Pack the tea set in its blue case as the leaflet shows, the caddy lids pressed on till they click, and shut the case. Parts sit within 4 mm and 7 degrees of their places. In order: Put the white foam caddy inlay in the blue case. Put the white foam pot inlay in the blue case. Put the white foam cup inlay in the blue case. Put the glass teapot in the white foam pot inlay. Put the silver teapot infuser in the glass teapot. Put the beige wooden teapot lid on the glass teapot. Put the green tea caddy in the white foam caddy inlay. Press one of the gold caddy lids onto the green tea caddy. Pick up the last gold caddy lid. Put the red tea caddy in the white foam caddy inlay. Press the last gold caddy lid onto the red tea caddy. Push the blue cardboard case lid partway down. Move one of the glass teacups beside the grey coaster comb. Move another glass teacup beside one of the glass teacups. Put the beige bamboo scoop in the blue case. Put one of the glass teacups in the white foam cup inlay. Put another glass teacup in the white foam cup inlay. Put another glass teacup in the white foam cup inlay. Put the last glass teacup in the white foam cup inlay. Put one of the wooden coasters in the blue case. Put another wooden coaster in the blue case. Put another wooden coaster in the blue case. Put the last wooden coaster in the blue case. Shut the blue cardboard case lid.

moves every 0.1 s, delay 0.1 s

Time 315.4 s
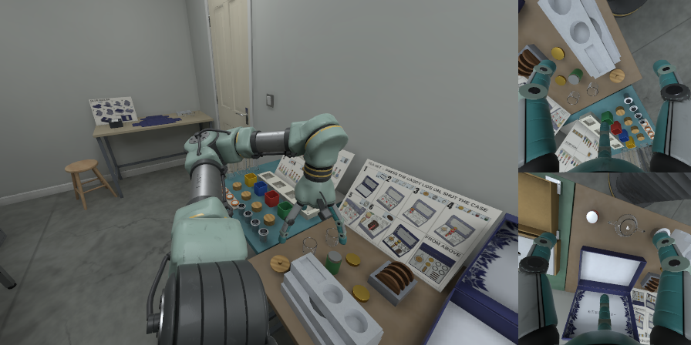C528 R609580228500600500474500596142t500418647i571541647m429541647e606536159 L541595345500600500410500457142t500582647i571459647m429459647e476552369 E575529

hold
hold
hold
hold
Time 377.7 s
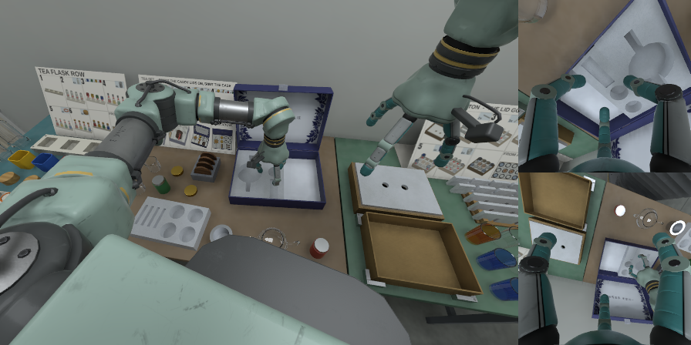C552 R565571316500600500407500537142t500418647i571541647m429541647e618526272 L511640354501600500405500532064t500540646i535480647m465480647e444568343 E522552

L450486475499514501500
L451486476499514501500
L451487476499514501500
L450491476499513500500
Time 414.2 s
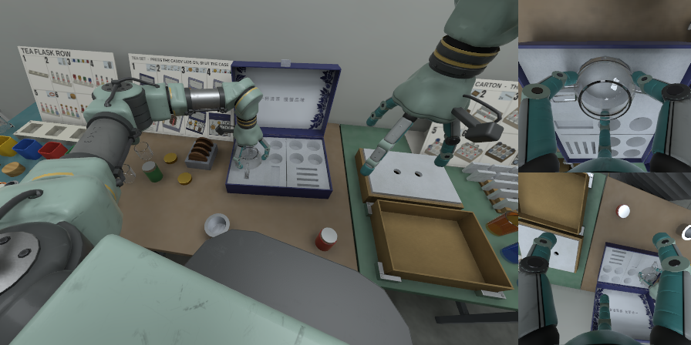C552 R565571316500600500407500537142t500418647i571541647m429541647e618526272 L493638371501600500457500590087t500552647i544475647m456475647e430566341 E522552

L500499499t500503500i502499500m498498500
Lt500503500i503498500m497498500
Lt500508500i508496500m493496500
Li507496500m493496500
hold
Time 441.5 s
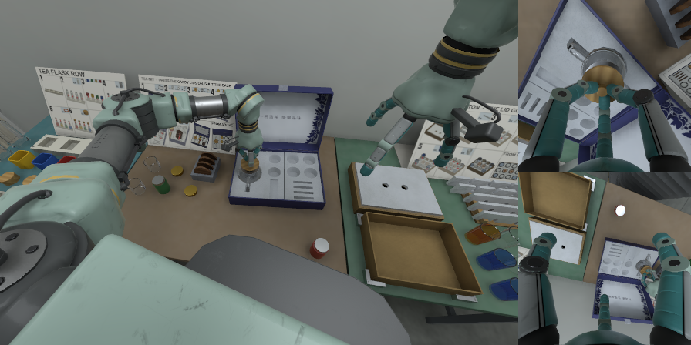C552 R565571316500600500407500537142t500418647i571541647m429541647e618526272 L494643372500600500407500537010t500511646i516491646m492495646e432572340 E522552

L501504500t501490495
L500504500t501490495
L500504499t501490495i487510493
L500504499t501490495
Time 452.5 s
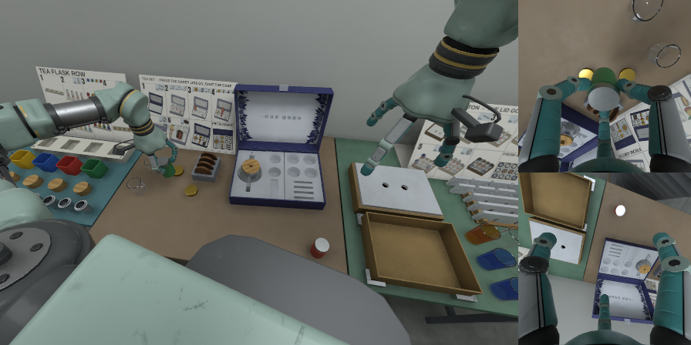C552 R566571316500600500407500537142t500418647i571541647m429541647e619526272 L422635362500600500407500537043t500529646i527485646m476486646e380559308 E522552

L555484508
L555485508
L555486510
L555489512
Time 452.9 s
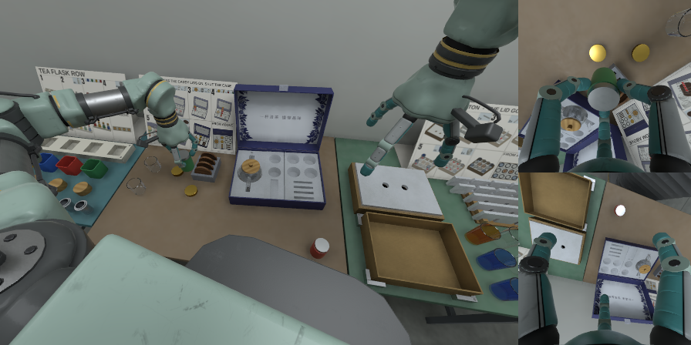C552 R565571316500600500407500537142t500418647i571541647m429541647e619526272 L440630365500600500407500537043t500529646i527485646m476486646e389560318 E522552

L554493514
L554496515
L554498515
L555498515
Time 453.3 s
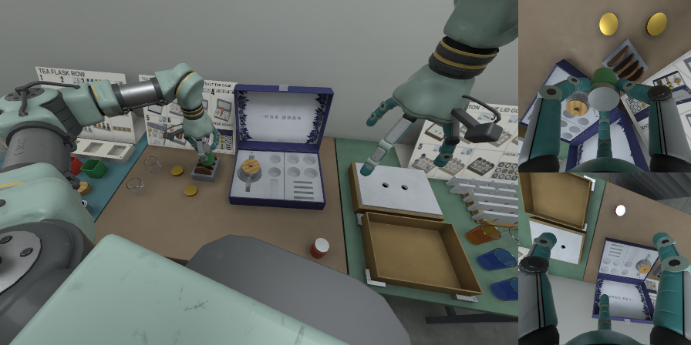C552 R565571316500600500407500537142t500418647i571541647m429541647e619526272 L458628370500600500407500537043t500529646i527485646m476486646e402562328 E522552

L555499516
L555499516
L554499516
L554498515
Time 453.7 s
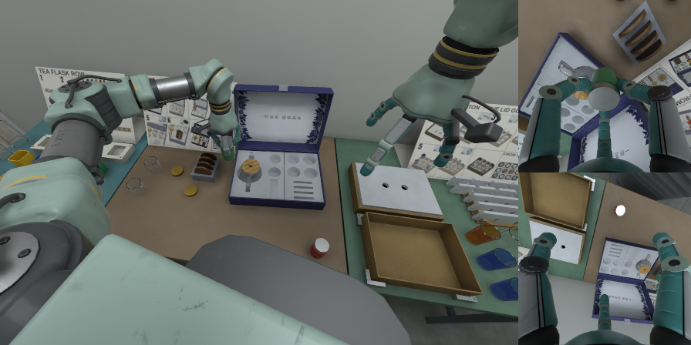C552 R565571316500600500407500537142t500418647i571541647m429541647e618526272 L477628376500600500407500537043t500529646i527485646m476486646e418563337 E522552

L554499515
L554499515
L554499515
L554499515
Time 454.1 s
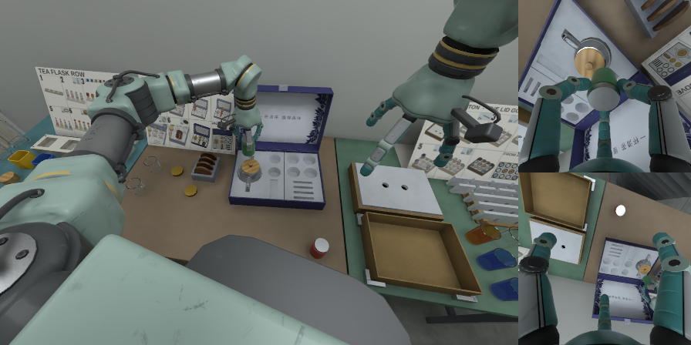C552 R565571316500600500407500537142t500418647i571541647m429541647e618526272 L495628381500600500407500537043t500529646i527485646m476486646e436564342 E522552

L553501515
L548511514
L540522511
L525533506
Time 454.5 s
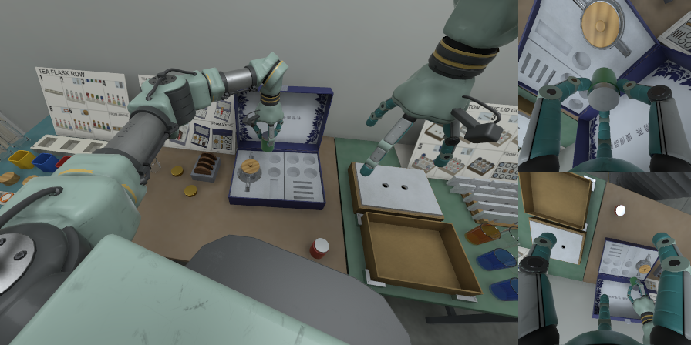C552 R565571316500600500407500537142t500418647i571541647m429541647e618526272 L512630387500600500407500537043t500529646i527485646m476486646e456564344 E522552

L512537502
L503533500
L500525499
L499514498m513509495
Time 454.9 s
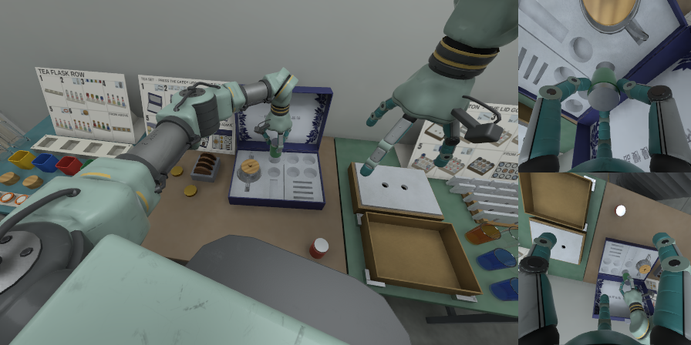C552 R565571316500600500407500537142t500418647i571541647m429541647e618526272 L519641389500600500407500537043t500529646i527485646m476486646e467571341 E522552

hold
hold
hold
hold
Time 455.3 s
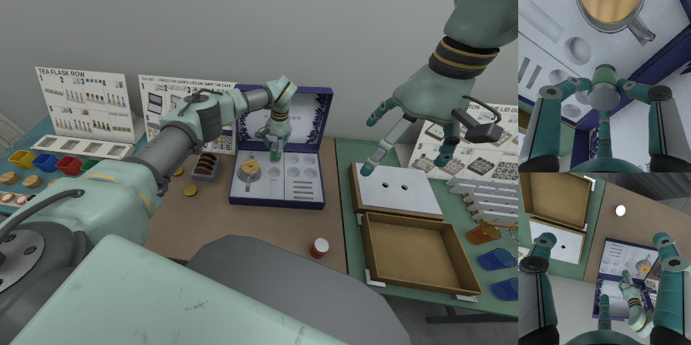C552 R565571316500600500407500537142t500418647i571541647m429541647e618526272 L519645389500600500407500537043t500529646i527485646m476486646e468573341 E522552

hold
hold
L498498498
L497498497
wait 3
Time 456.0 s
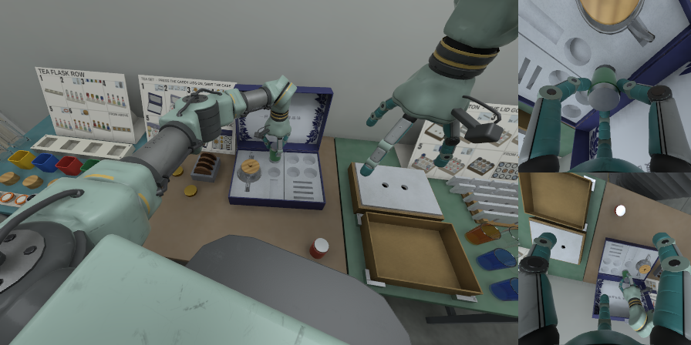C552 R565571316500600500407500537142t500418647i571541647m429541647e618526272 L519645389500600500407500537043t500529646i527484646m476486646e467573341 E522552

hold
L498500499
L498501500
L498503501
L498504500
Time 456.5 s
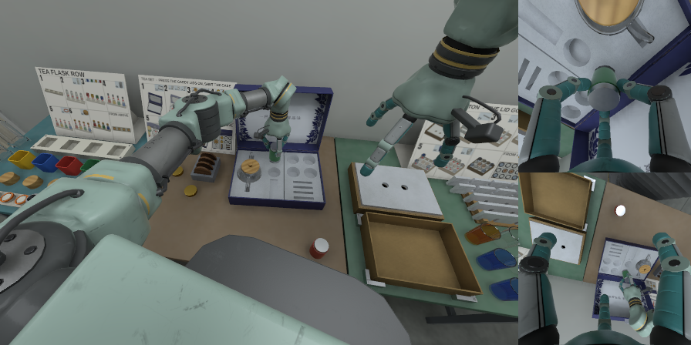C552 R565571316500600500407500537142t500418647i571541647m429541647e618526272 L518646389500600500407500537043t500529646i527484646m476486646e467574341 E522552

L499505499
L499505499
L499505499
L499505498i487509495
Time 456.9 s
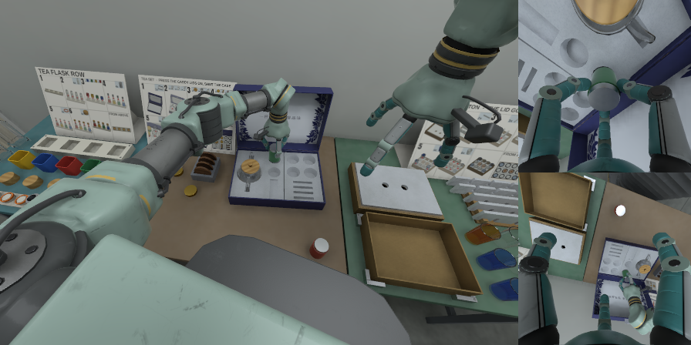C552 R565571316500600500407500537142t500418647i571541647m429541647e618526272 L518648390500600500407500537043t500529646i527484646m476486646e469575340 E522552

L499506498
L499506498
L499506498
L499505498
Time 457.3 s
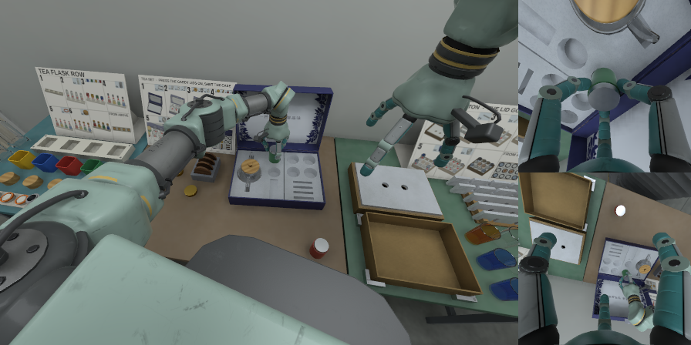C552 R565571316500600500407500537142t500418647i571541647m429541647e618526272 L518651390500600500407500537043t500529646i527485646m476486646e470576340 E522552

L499505498
L499505498
L499505498
L499506497
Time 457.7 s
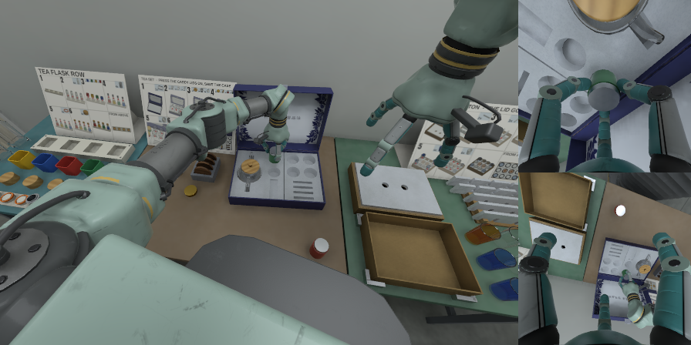C552 R565571316500600500407500537142t500418647i571541647m429541647e618526272 L518653390500600500407500537043t500529646i527485646m476486646e471577339 E522552

L499506497
L499506498
L499505498
L498505498
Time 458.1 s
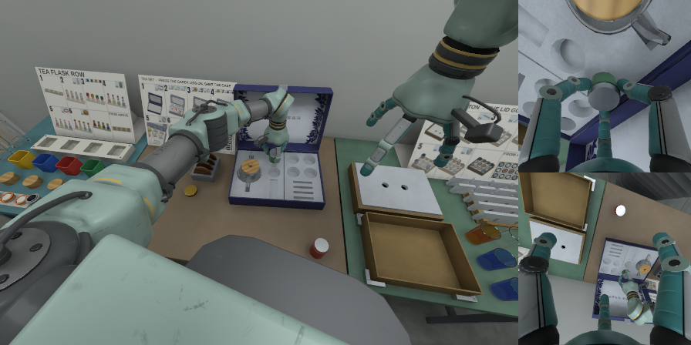C552 R565571316500600500407500537142t500418647i571541647m429541647e618526272 L518656390500600500407500537043t500529646i527485646m476486646e472579338 E522552

hold
L499498497
hold
L499498498
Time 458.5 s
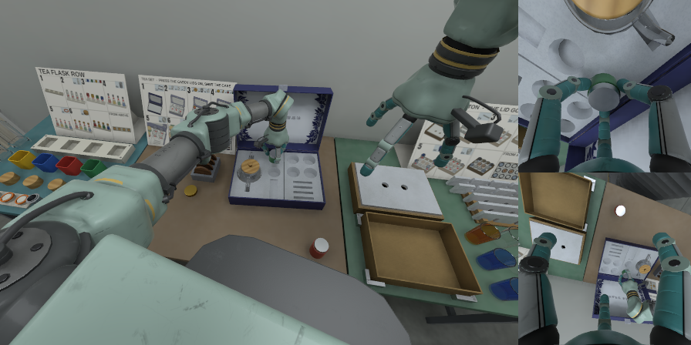C552 R565571316500600500407500537142t500418647i571541647m429541647e618526272 L518657390500600500407500537043t500529646i527485646m476486646e472580338 E522552

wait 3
Lt500490497i488507496m511508495
Lt500496498i495503498m505504498
Lt500501500i501500500m499500500
Lt500502500i502499500m499499500
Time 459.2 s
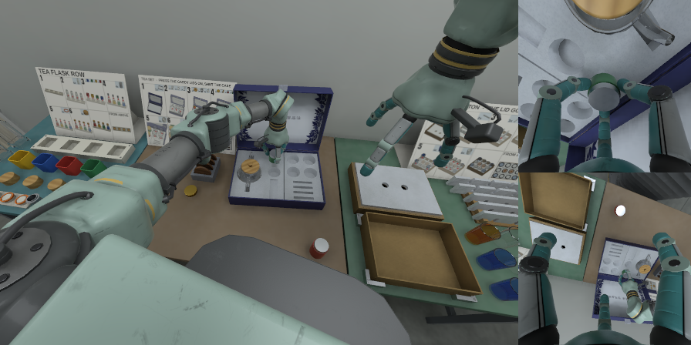C552 R565571316500600500407500537142t500418647i571541647m429541647e618526272 L518657390500600500407500537045t500530646i528485646m475486647e472579338 E522552

Lt500503500i502499500m498498500
Lt500503500i503498500m497498500
Lt500509500i508495500m490495500
Li506496500
hold
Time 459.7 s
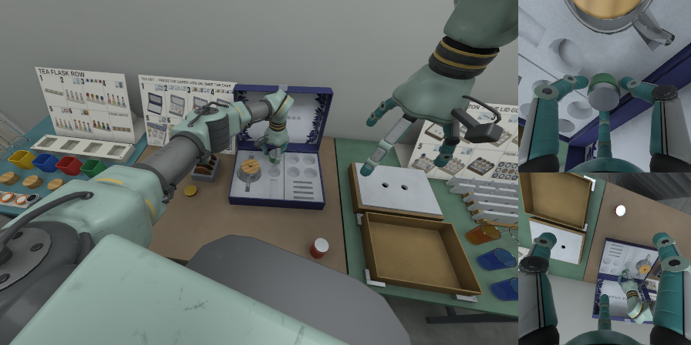C552 R565571316500600500407500537142t500418647i571541647m429541647e618526272 L518657390500600500407500537059t500537646i533481646m469482647e472579338 E522552

hold
Lt500501500
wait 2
L498487497
L498475497
L497460497
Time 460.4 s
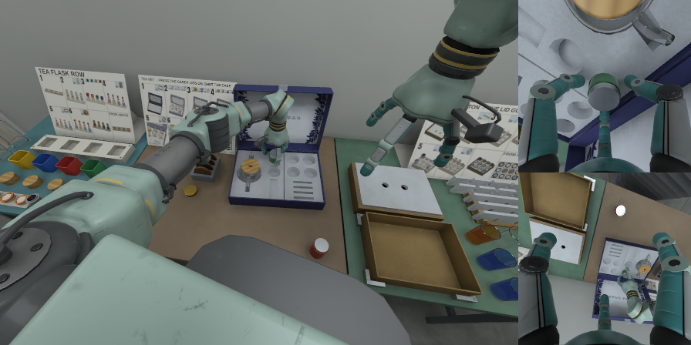C552 R565571316500600500407500537142t500418647i571541647m429541647e618526272 L518656390500600500407500537066t500541646i535480646m464480647e472579338 E522552

L494452496
L483451496
L471458495499499500500
L457473494
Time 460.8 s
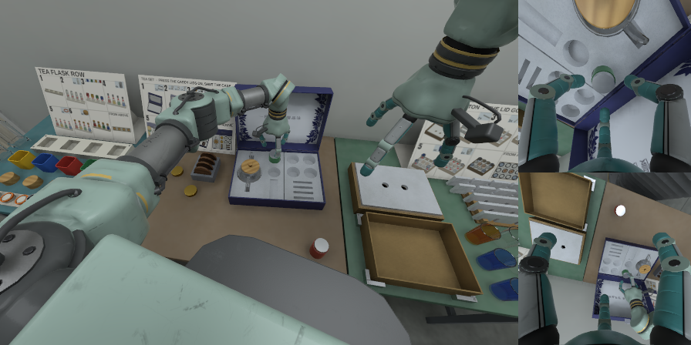C552 R565571316500600500407500537142t500418647i571541647m429541647e618526272 L516642389500600501407500537066t500541646i535480646m464480647e464571342 E522552

L448487494
L443496493499499500500
L442499493500498500500
L443499493
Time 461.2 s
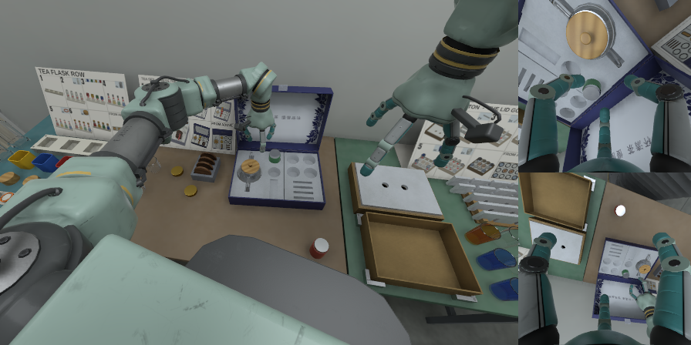C552 R565571316500600500407500537142t500418647i571541647m429541647e618526272 L501636388500600500407500536066t500541646i535480646m464480647e446568343 E522552

L443499493500498500500
L444499493
L444500493
L444500493499499500500
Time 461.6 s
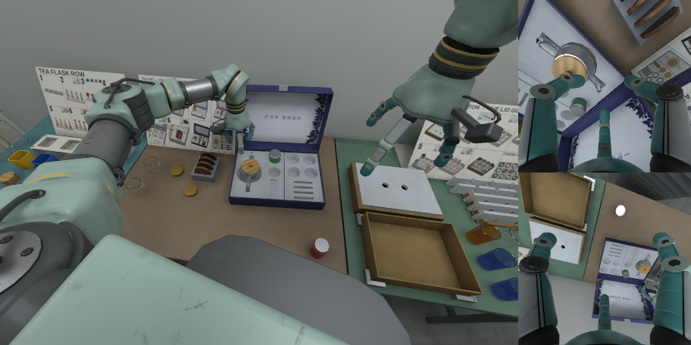C552 R565571316500600500407500537142t500418647i571541647m429541647e618526272 L482636386500600500406500534066t500541646i535480646m464480647e428567340 E522552

L444500493
L443499493500498500500
L444499493
L444499493500498500500
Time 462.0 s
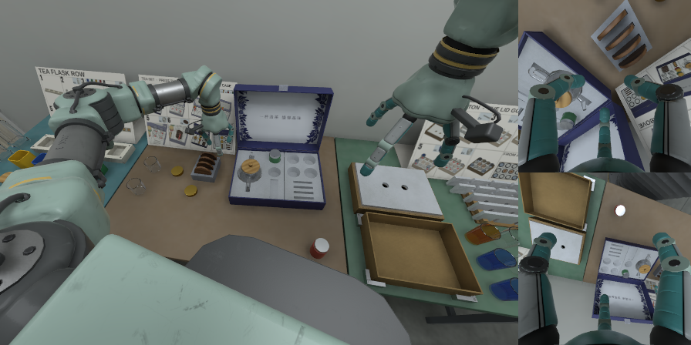C552 R565571316500600500407500537142t500418647i571541647m429541647e618526272 L463636384500600500406500533066t500541646i535480646m464480647e414566334 E522552

L444500493
L444500494500499500500
L444500494500499500500
L444500495500498500500
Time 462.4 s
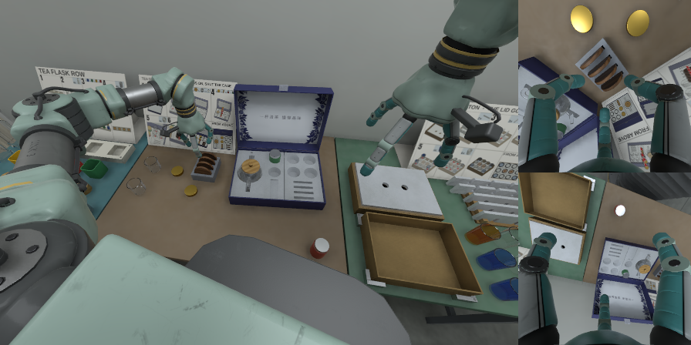C552 R565571316500600500407500537142t500418647i571541647m429541647e619526272 L444637383501600500405501532066t500541646i535480646m464480647e401565327 E522552

L443500495
L446505494
L451514494500499500500
L464529495
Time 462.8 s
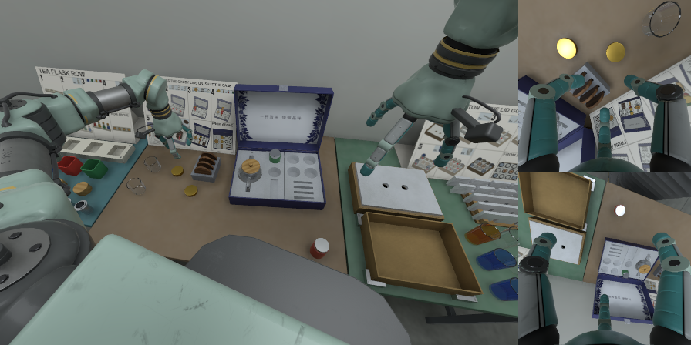C552 R565571316500600500407500537142t500418647i571541647m429541647e619526272 L425638382501600500405501530066t500541646i535480646m464480647e392564320 E522552

L478541496
L491546497
L498544498
L501535499
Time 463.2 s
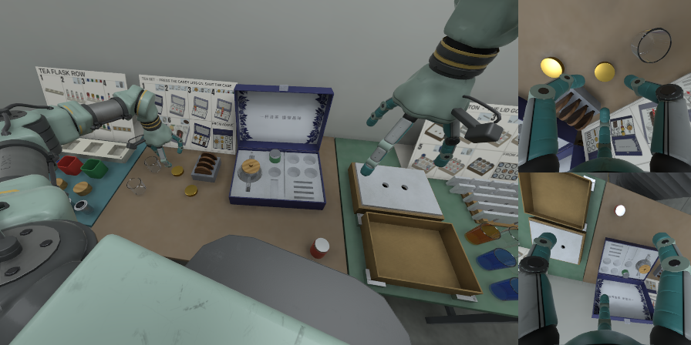C552 R566571316500600500407500537142t500418647i571541647m429541647e619526272 L415650381501600499404501529066t500541646i535480646m464480647e391568318 E522552

L501526499
L500514498
hold
L500500498
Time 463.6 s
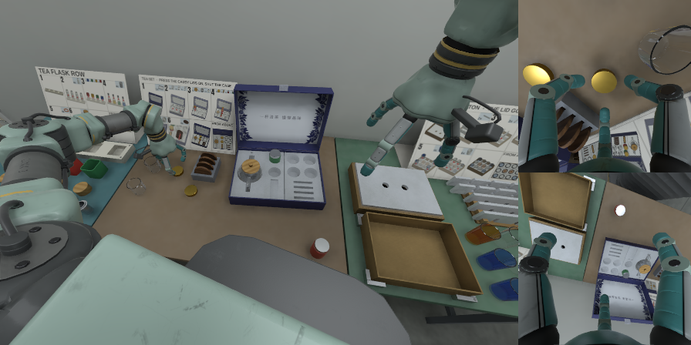C552 R565571316500600500407500537142t500418647i571541647m429541647e619526272 L415661381501600499404501529066t500541646i535480646m464480647e394573319 E522552

hold
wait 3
L502498499
hold
L502498499
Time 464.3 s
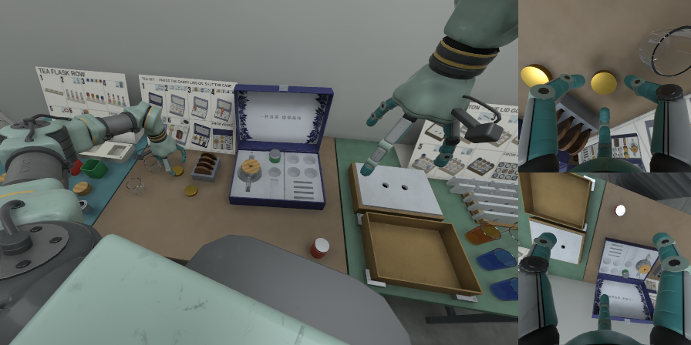C552 R565571316500600500407500537142t500418647i571541647m429541647e619526272 L415661381501600499404501529066t500541646i535480646m464480647e394573319 E522552

hold
hold
L501500499500503500500t500499500i499501500m502501500
L502502499501506501500t500495499i494504499m507504498
L502505499501510501500t500499500i499501500m502501500
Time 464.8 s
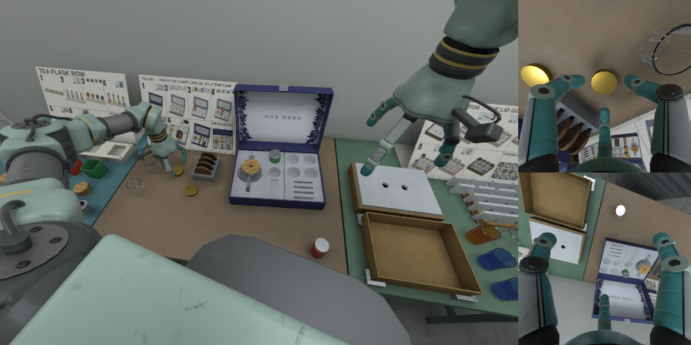C552 R565571316500600500407500537142t500418647i571541647m429541647e619526272 L416661381501600499405501530066t500541646i535480646m464480647e394574319 E522552

L502507499501512501500t500495499i494503499m507503499
L502509499500514500500t500500501i501499501m499499501
L502510499500513500500
L501511499500510500500i502499501
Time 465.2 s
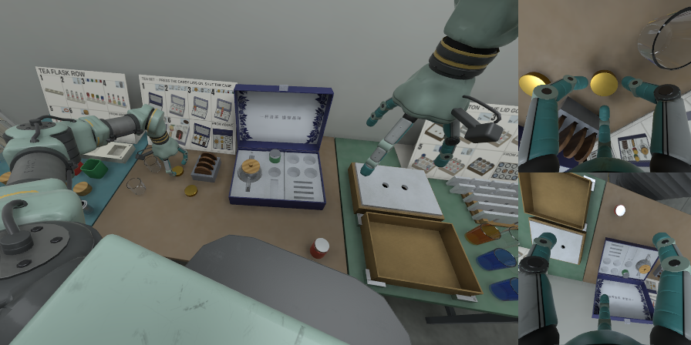C552 R565571316500600500407500537142t500418647i571541647m429541647e619526272 L416664381500600500409500542056t500536646i531482646m470482646e395575320 E522552

L500512499
L500511498
L501508498
L501504498
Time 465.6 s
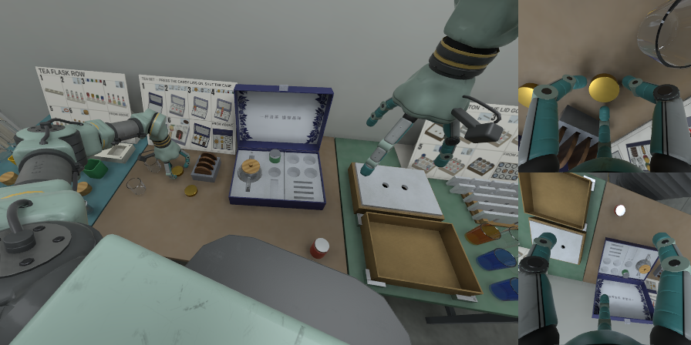C552 R565571316500600500407500537142t500418647i571541647m429541647e619526272 L416668381500600500413500550060t500538647i533481647m468481647e397577320 E522552

hold
hold
hold
Lt500495500i496502500m504502500
Lm504503500
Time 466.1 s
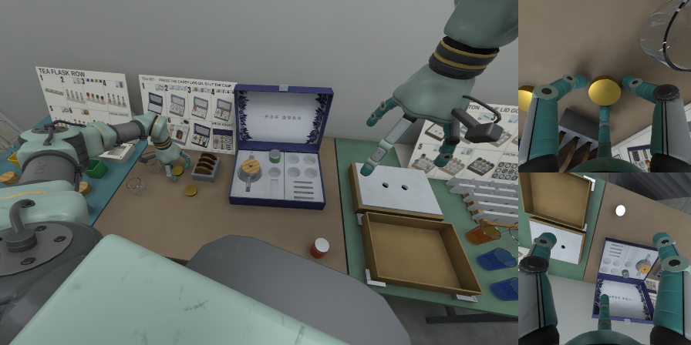C552 R565571316500600500407500537142t500418647i571541647m429541647e619526272 L416670381500600500413500550060t500538647i533481647m468481647e397578321 E522552

Lt500494500i495502500m504503500
Lt500494500i496503500m504503500
Lt500495500i496503500m505502500
Lt500494500i496503500m505502500
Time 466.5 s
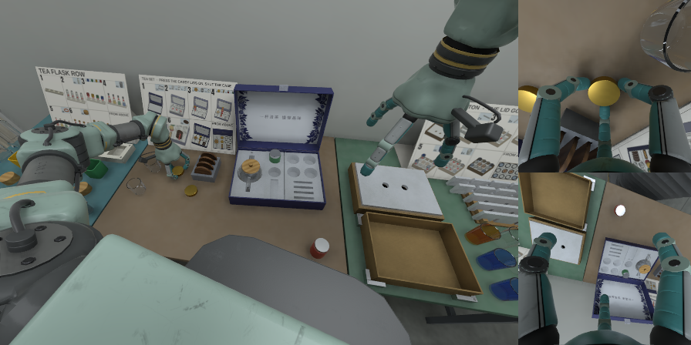C552 R565571316500600500407500537142t500418647i571541647m429541647e619526272 L416670381500600500413500550047t500530647i528484647m472484647e397578321 E522552

Lt500496499i496503499m504502499
Lt500490496i487507495m512507495
Lt500484493i479512490m520512490
Lt500482492i477513489m522513489
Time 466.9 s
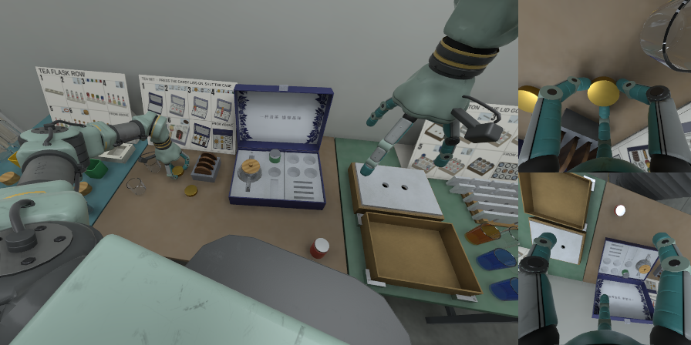C552 R565571316500600500407500537142t500418647i571541647m429541647e619526272 L416670381500600500413500550044t500528647i527484647m474485646e397578321 E522552

Lt500483493m521513490
hold
hold
L501487499
L501474499
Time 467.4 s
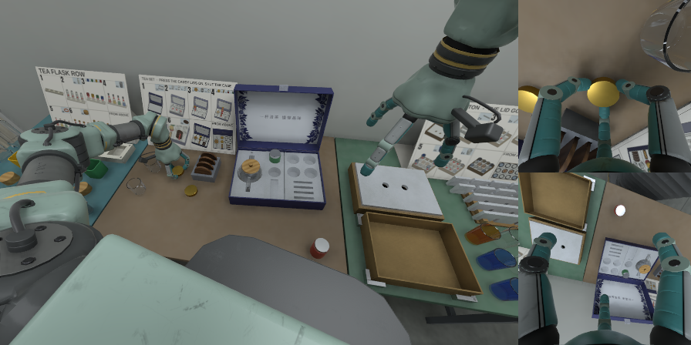C552 R565571316500600500407500537142t500418647i571541647m429541647e619526272 L416670381500600500413500550042t500527646i526485646m475485646e397578321 E522552

L501459499
L501450499
L501444499
L503443499
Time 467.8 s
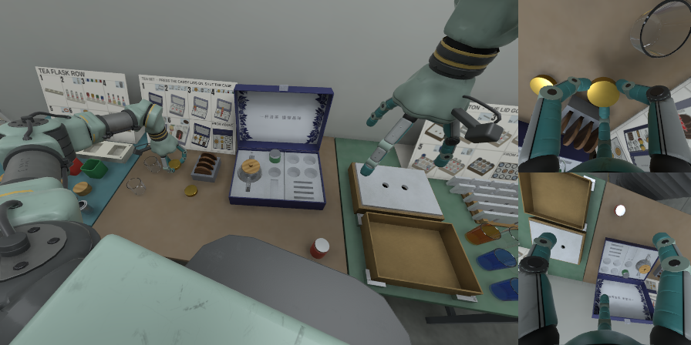C552 R565571316500600500407500537142t500418647i571541647m429541647e619526272 L416657381500600500413500550042t500527646i526485646m475485646e394572319 E522552

L512448499
L524456501
L539470502
L549482504
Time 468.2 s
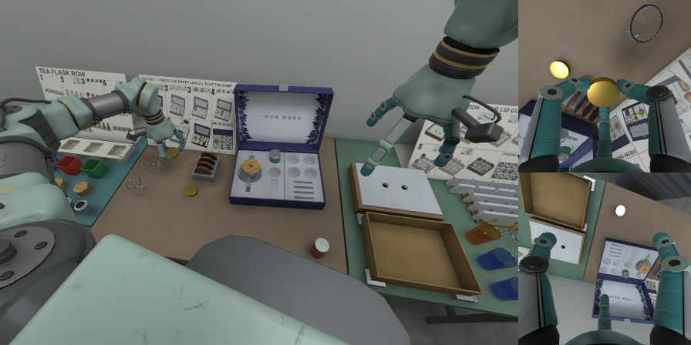C552 R565571316500600500407500537142t500418647i571541647m429541647e619526272 L421641382500600500413500550042t500527646i526485646m475485646e391565319 E522552

L555491504
L556495504
L556496503
L556497503
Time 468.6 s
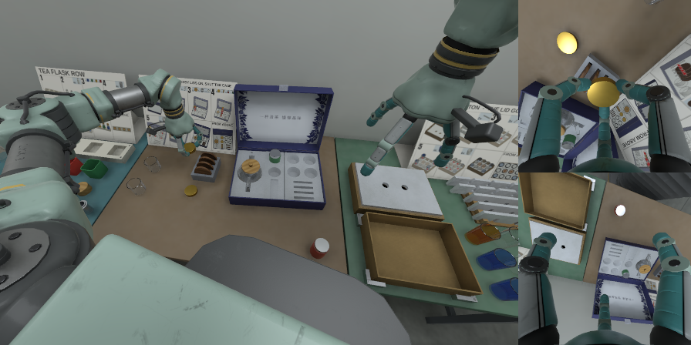C552 R565571316500600500407500537142t500418647i571541647m429541647e619526272 L438638383500600500413500550042t500527646i526485646m475485646e398565325 E522552

L557496503e537502523
L557496504
L557496504
L557497503
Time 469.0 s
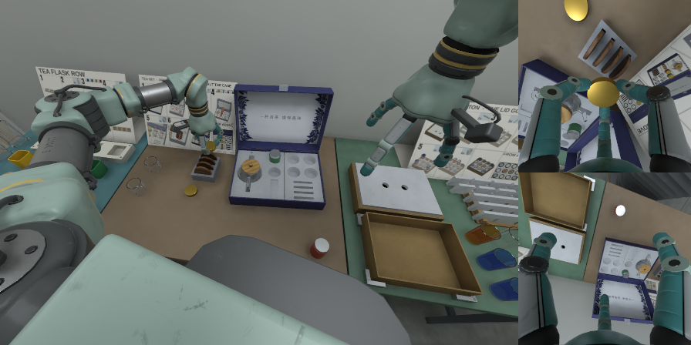C552 R565571316500600500407500537142t500418647i571541647m429541647e619526272 L458637385500600500413500550042t500527646i526485646m475485646e409566332 E522552

L557497503
L557497503
L556496503
L556495503501501500500
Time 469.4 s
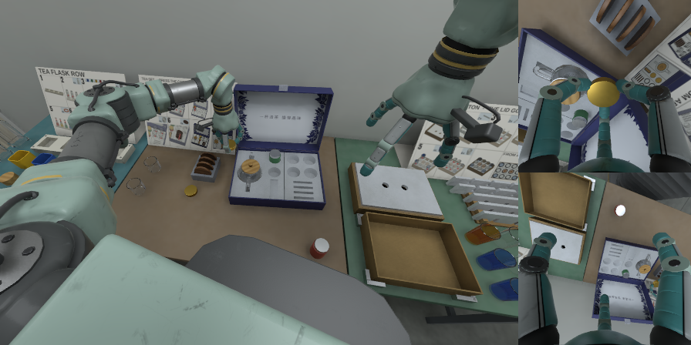C552 R565571316500600500407500537142t500418647i571541647m429541647e618526272 L476637386500600500413500550042t500527646i526485646m475485646e423567338 E522552

L556495503
L556495503
L556495503
L556496503
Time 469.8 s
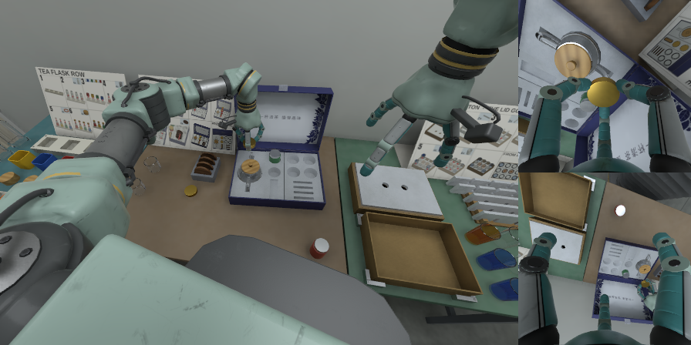C552 R565571316500600500407500537142t500418647i571541647m429541647e618526272 L495636388500600500414500550042t500527646i526485646m475485646e439568342 E522552

L556499503
L554504502
L542515501
L527525500
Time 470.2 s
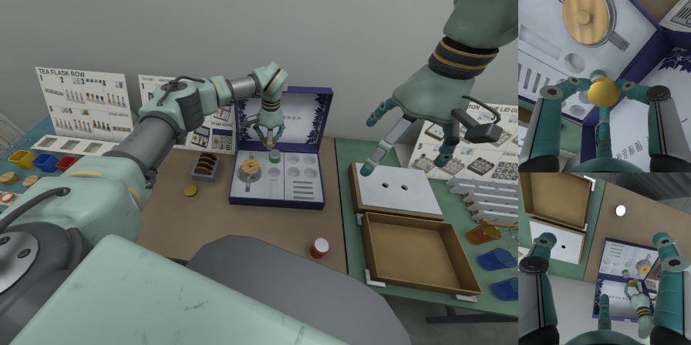C552 R565571316500600500407500537142t500418647i571541647m429541647e618526272 L514636390500600500414500550042t500527646i526485646m475485646e458568343 E522552

L512528499
L504524499
L500514498
L499506498
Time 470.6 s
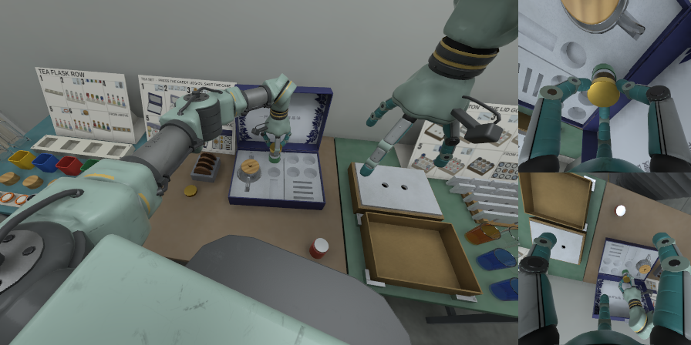C552 R565571316500600500407500537142t500418647i571541647m429541647e618526272 L518645390500600500414500550042t500527646i526485646m475485646e468572341 E522552

hold
hold
hold
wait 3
L498498497
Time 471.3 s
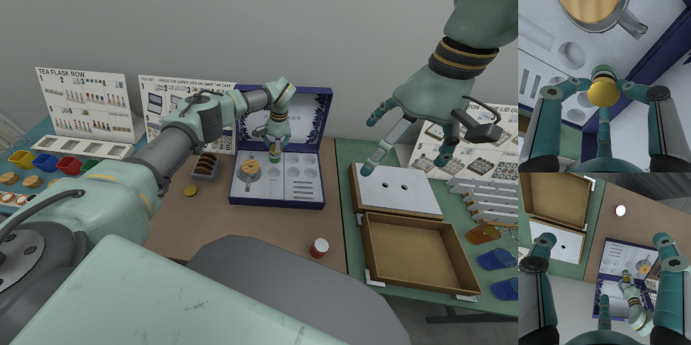C552 R565571316500600500407500537142t500418647i571541647m429541647e618526272 L519647390500600500414500550042t500527646i526485646m475485646e469574340 E522552

hold
Lt500484494i477512490m521512490
hold
hold
L498501498
